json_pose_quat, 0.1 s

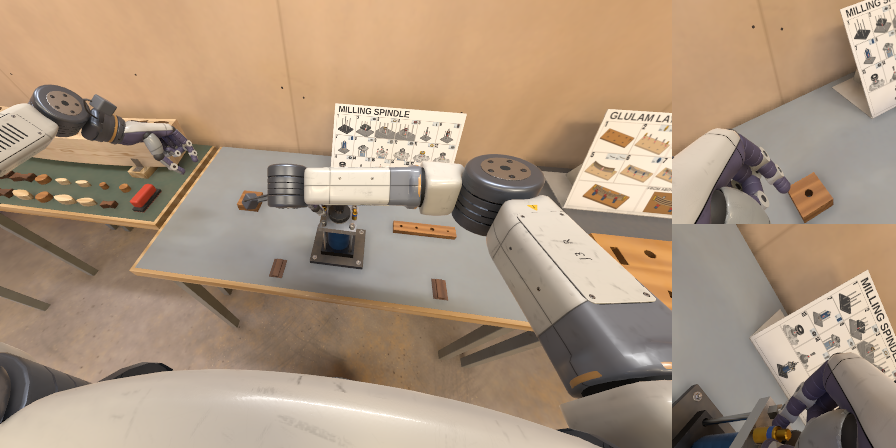R 532 95 180, 9 -33 -94, 99 14 5, 2, tips 17 34 124, 16 57 126, 7 45 63, -10 43 56, -22 42 51. L 570 456 257, -7 -42 -91, -98 17 0, 21, tips 16 -21 124, 15 -72 126, 7 -43 74, -10 -40 66, -21 -40 59. Camera 124 9 649, 61 8 -79, 13 -99 0
{"right": {"position": [0.532, 0.095, 0.180], "rotation": [0.146, 0.648, 0.741, -0.095], "gripper": 0.002, "thumb": [0.017, 0.034, 0.124], "index": [0.016, 0.057, 0.126], "middle": [0.007, 0.045, 0.063], "ring": [-0.010, 0.043, 0.056], "little": [-0.022, 0.042, 0.051]}, "left": {"position": [0.570, 0.456, 0.257], "rotation": [0.166, 0.628, -0.748, 0.139], "gripper": 0.021, "thumb": [0.016, -0.021, 0.124], "index": [0.015, -0.072, 0.126], "middle": [0.007, -0.043, 0.074], "ring": [-0.010, -0.040, 0.066], "little": [-0.021, -0.040, 0.059]}}

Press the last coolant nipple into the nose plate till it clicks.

{"right": {"position": [0.532, 0.094, 0.173], "gripper": 0.000, "thumb": [0.020, 0.051, 0.118], "index": [0.019, 0.039, 0.119], "ring": [-0.011, 0.043, 0.056], "little": [-0.021, 0.041, 0.052]}, "left": {"thumb": [0.015, -0.022, 0.124], "middle": [0.007, -0.043, 0.073]}}
